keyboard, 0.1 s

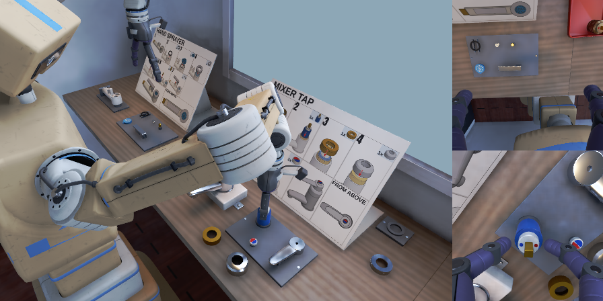R 100 611 549, 0 100 0, -18 0 -98, 37, tips 0 -27 146, 0 27 146. L -247 407 929, 0 100 0, 64 0 -77, 126, tips 0 75 146, 0 -74 147. Base. Camera 677, 0 62 79, 100 0 0

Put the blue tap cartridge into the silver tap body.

R> f1 x10
